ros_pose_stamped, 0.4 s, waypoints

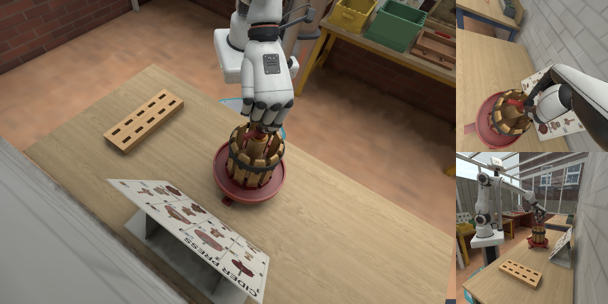R 173 579 316, 0 0 -100, 1 100 0, 11, tips 22 43 176, 22 86 178, 10 64 89, -15 61 80, -31 59 72. Base. Camera 383 941 783, -18 -51 -84, -98 20 8
pose: {position: {x: 0.1731, y: 0.5787, z: 0.3159}, orientation: {x: -0.003, y: -1.000, z: 0.000, w: 0.000}}
gripper: {position: 0.0107}
thumb: {thumb_x: 0.0217, thumb_y: 0.0429, thumb_z: 0.1764}
index: {index_x: 0.0220, index_y: 0.0861, index_z: 0.1779}
middle: {middle_x: 0.0095, middle_y: 0.0637, middle_z: 0.0885}
ring: {ring_x: -0.0147, ring_y: 0.0612, ring_z: 0.0796}
little: {little_x: -0.0309, little_y: 0.0590, little_z: 0.0725}
base: {forward: 0.0000, left: 0.0000, turn_left: 0.000}

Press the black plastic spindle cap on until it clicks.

pose: {position: {x: 0.1725, y: 0.5788, z: 0.3173}, orientation: {x: -0.003, y: -1.000, z: 0.000, w: 0.000}}
gripper: {position: 0.0166}
thumb: {thumb_x: 0.0222, thumb_y: 0.0390, thumb_z: 0.1767}
index: {index_x: 0.0218, index_y: 0.0896, index_z: 0.1784}
middle: {middle_x: 0.0094, middle_y: 0.0633, middle_z: 0.0888}
ring: {ring_x: -0.0150, ring_y: 0.0617, ring_z: 0.0791}
little: {little_x: -0.0302, little_y: 0.0587, little_z: 0.0731}
base: {forward: -0.0001, left: 0.0000, turn_left: 0.000}
